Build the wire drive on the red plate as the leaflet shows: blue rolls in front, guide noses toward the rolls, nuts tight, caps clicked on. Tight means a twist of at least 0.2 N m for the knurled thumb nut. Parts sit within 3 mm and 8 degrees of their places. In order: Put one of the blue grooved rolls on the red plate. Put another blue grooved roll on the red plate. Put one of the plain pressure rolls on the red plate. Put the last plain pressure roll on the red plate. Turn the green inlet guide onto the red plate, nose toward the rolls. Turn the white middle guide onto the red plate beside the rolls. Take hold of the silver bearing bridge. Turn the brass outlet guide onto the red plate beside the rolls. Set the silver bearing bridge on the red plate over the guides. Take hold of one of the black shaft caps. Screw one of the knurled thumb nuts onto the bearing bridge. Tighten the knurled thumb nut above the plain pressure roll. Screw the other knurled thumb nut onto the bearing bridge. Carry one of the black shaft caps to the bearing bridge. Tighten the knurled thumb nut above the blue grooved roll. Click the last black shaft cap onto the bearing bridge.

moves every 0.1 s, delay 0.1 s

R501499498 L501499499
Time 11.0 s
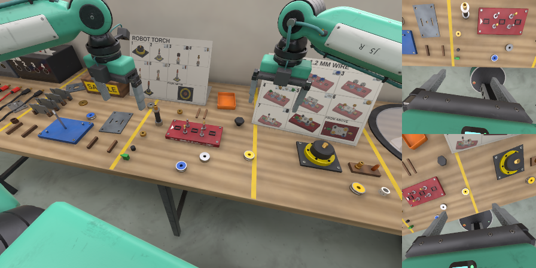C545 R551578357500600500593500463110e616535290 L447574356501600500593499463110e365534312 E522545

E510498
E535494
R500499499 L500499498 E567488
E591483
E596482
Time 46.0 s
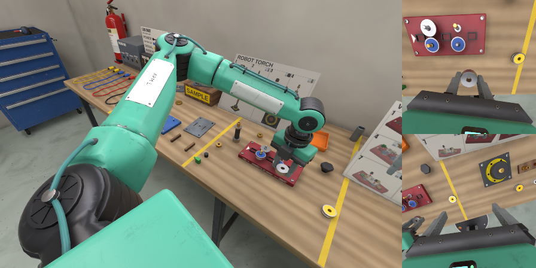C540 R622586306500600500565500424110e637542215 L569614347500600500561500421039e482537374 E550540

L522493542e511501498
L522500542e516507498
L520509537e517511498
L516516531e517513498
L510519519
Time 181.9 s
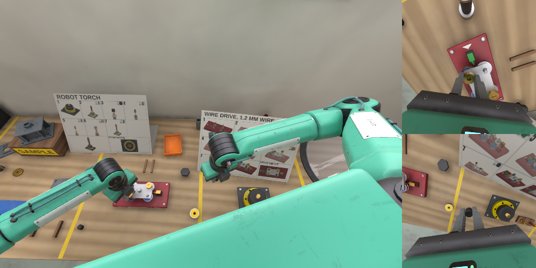C553 R514658318497600504591501541017e606592333 L428687314500600501570499572025e364610248 E482553

L500499500499555500500e495485514
L500499500499556500500
L500499500499556501500
L500499500500556501500e497484515
L500499500500556500500
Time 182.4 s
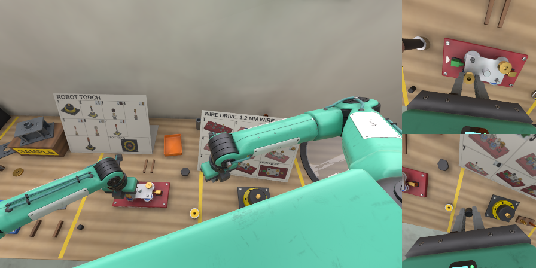C553 R514658318497600504591501541017e606592333 L428687314500600500598500480025e362602255 E482553

L500499500500555500500
L500499499500555500500
L500499499499556500500e500484515
L500499499499556500500
L500499499499556500500
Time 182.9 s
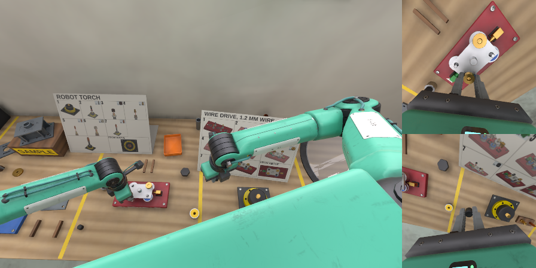C553 R514658318497600504591501541017e606592333 L428687314500600500535500406025e361594261 E482553

L500499499500555500500e501485514
L500499499499555500500
L500499499499556500500
L500499499499556500500
L500499499499555500500e504484515
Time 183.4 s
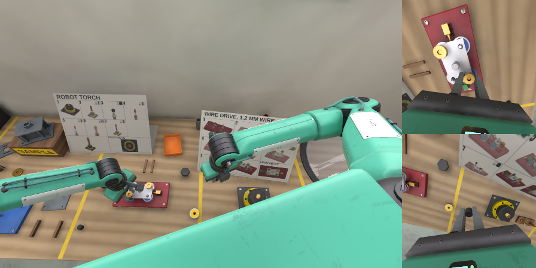C553 R514658318497600504591501541017e606592333 L428687314500600501440501420025e361586267 E482553

L500499498499555500500
L500499498500556501500
L500499498500556501500
L499499498499556500500
L499499498499556500500e507482517
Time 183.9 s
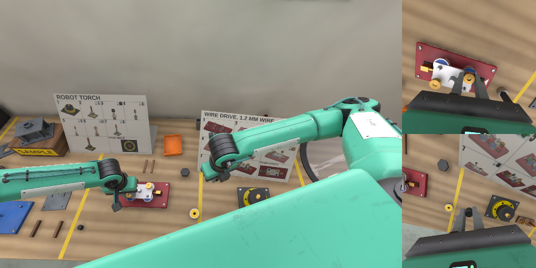C553 R514659318497600504591501541017e606592333 L428687314500600501400500508025e363578273 E482553

L499499498499552501500
L499499498499533501500
hold
L499499499500502500500
hold
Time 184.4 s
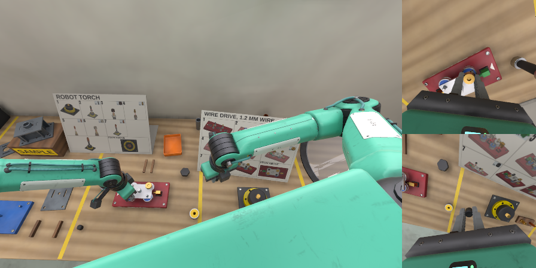C553 R514658318497600504591501541017e606592333 L428687313500600500422500563025e364573278 E482553

hold
L499499499500499500510
L499499499500499500508
hold
L500499499
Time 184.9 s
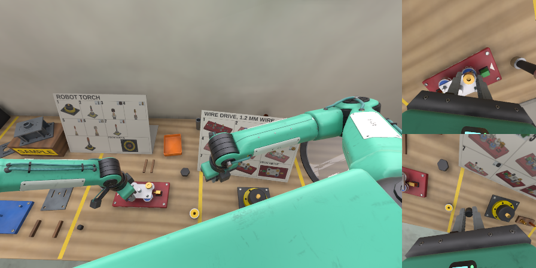C553 R514658318497600504591501541017e606592333 L428687313500600500422500563033e364573278 E482553

L500499499500496500500
L501499499500478500500
L501499499501457501500
L500500498501446501500
L500500499501445500500
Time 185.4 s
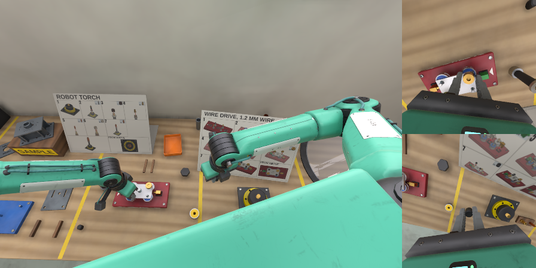C553 R514658318497600504591501541017e606592333 L428686313499600500404499527033e363578274 E482553

L500500499501445500500e497514489
L500499499501444500500
L500499499500444500500
L501500499500445500500
L501499500501445501500
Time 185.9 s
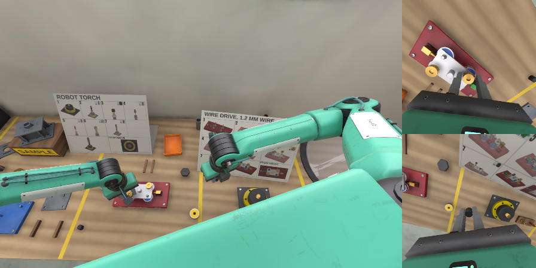C553 R514658318497600504591501541017e606592333 L428687313500600500426500433033e361586267 E482553

L500499499501445501500e499513490
L500499499501445500500
L500500499501445500500
L501500499501444500500
L501499499501444500500e502514490
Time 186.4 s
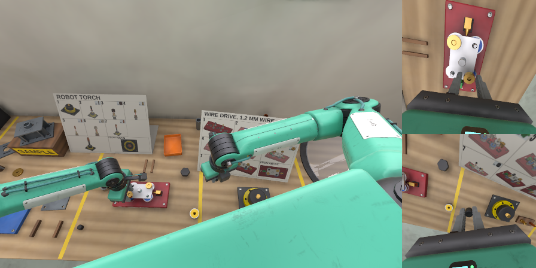C553 R514658318497600504591501541017e606592333 L428687313500600500517500401033e361594260 E482553

L500499499500445500500
L500499499500445500500
L500500499501445500500
L501499499501445501500e504515491
L501500499501444500500
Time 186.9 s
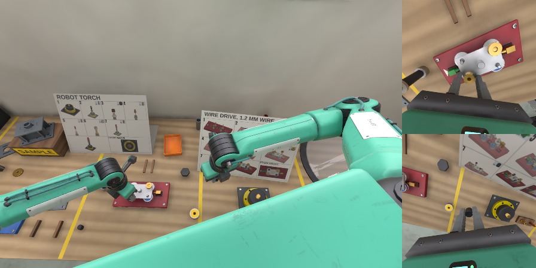C553 R514659318497600504591501541017e606592333 L428687313500600500592500462033e362602254 E482553

L501499500501444500500
L500500499501444500500e505514490
L501499499501445500500
L500499499501445500500
L501499499500445500500
